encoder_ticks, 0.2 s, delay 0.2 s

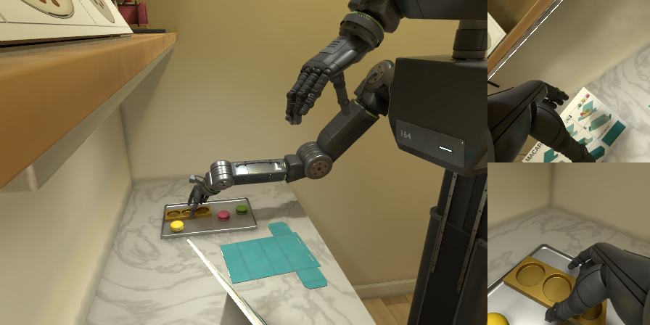R joints 30 16 -2 62 -24 -68 106, 621 -433 851, 47 -3 -88, -8 -100 -1, 45, tips 13 -1 105, 13 77 106, 5 37 62, -8 34 55, -18 33 49. L joints 132 40 -101 112 90 -81 72, 485 107 1281, 0 0 -100, -100 0 0, 81, tips 13 10 103, 18 -89 104, 3 -90 105, -11 -90 102, -24 -88 86. Torso joints 802. Base. Camera 768 563 1408, -30 -88 -37, -94 33 -2
2386,2231,2023,2754,1774,1269,3248,45,13,-1,105,13,77,106,5,37,62,-8,34,55,-18,33,49,3545,2500,894,3326,3072,1127,2870,81,13,10,103,18,-89,104,3,-90,105,-11,-90,102,-24,-88,86,802,0,0,2048

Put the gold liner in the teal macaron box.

2431,2213,2012,2653,1732,1293,3302,40,13,2,104,13,72,105,5,37,63,-8,34,56,-17,33,50,3545,2501,895,3326,3073,1127,2870,81,13,10,103,18,-89,104,3,-90,105,-11,-90,102,-24,-88,86,802,0,0,2048
